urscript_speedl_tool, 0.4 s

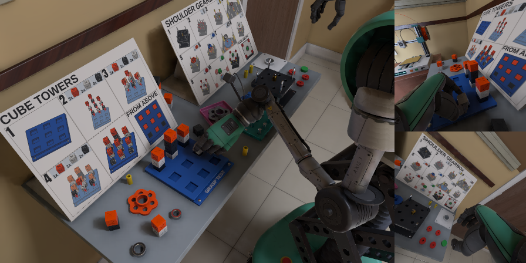R 415 485 987, -7 100 7, -74 -10 66, 40, tips 15 19 124, 21 74 125, 4 74 125, -12 75 122, -27 77 109. L 16 678 614, -50 85 16, 56 17 81, 10, tips 15 -28 124, 15 -63 126, 6 -45 62, -10 -43 56, -22 -42 51. Camera 1519, 1 71 70, 100 -1 0

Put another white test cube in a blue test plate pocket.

speedl(in_tool([0.000, 0.000, 0.000, 0.00, 0.00, 0.00]), a=5) # right
rq_move(148) # right
set_thumb([0.000, 0.000, 0.000]) # right
set_index([0.000, 0.000, 0.000]) # right
set_middle([0.000, 0.000, 0.000]) # right
set_ring([0.000, 0.000, 0.000]) # right
set_little([0.000, 0.000, 0.000]) # right
speedl(in_tool([-0.011, 0.007, 0.005, -0.01, -0.02, 0.00]), a=5) # left
rq_move(255) # left
set_thumb([0.000, 0.000, 0.000]) # left
set_index([0.000, 0.000, 0.000]) # left
set_middle([0.000, 0.000, 0.000]) # left
set_ring([0.000, 0.000, 0.000]) # left
set_little([0.000, 0.000, 0.000]) # left
